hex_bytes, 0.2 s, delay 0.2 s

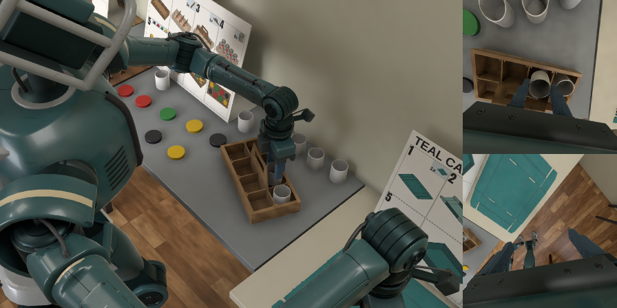R 201 781 399, 0 100 0, 8 0 -100, 110. L 114 1044 941, 0 100 0, 32 0 -95, 40. Base. Camera 1124, 1 73 69, 100 -1 0

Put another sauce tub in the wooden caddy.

8008008008008008000007F6803844800800800A9A800800800
